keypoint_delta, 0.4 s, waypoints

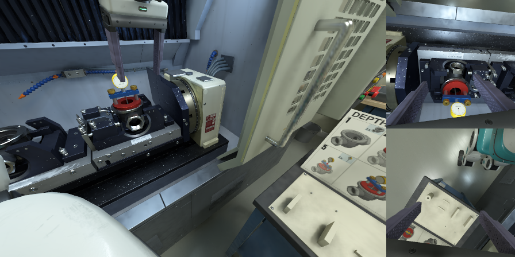R 369 121 -30, 0 100 0, -85 0 52, 128. L -157 95 406, -26 94 23, -70 -1 -72, 100. Base. Camera 1386, 0 60 80, 100 0 0

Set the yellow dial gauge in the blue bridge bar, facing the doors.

done
